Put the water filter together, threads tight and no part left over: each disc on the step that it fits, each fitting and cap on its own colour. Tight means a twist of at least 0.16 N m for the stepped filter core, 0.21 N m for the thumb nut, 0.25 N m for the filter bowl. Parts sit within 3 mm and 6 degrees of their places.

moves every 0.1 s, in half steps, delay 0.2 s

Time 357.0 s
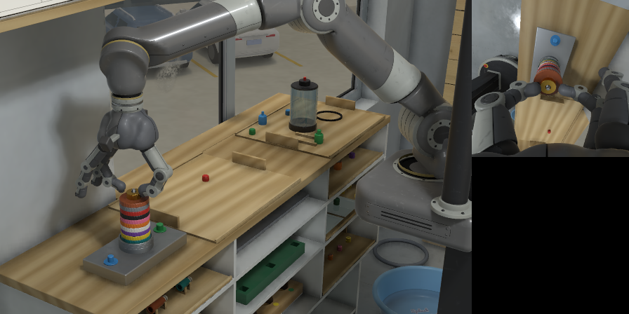C524 R449668590500600499402500519030t500471658i530598674m500525659r470598675e538586633

R500500500500402500500t500501500i500512494r500512493
R502500500500402500500i500515492m500501500r500515491
R502500498500402500500i500516490r500518488
R500500498500402500500i500514490m500501501r500513491
R502500498500402500500i500511491r500510492
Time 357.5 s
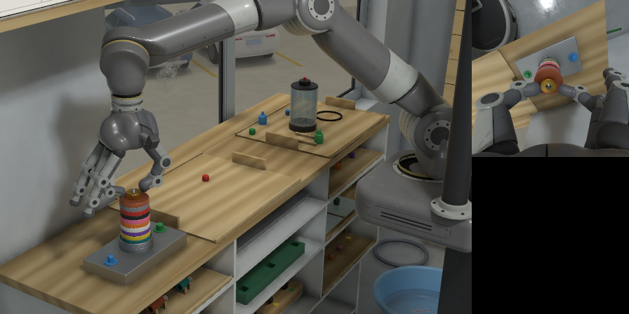C524 R450668589501600499422500437030t500471658i530607670m500525659r470607670e537588637

R502500500500402500500i500508493r500507494
R502498502500402500500
R504500502500406500500i500503498r500503498
R504500500500424500500i500502499
R502500500500444502500
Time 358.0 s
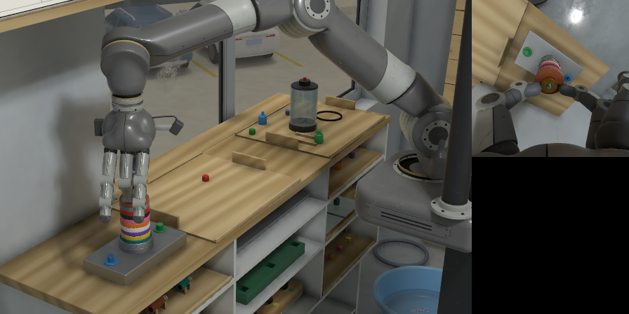C524 R451668589501600500507500400031t500472658i530623658m500526660r470623658e535589640

R500500500500472500500
R500500500502492500500
hold
hold
Rt500504500m500496500
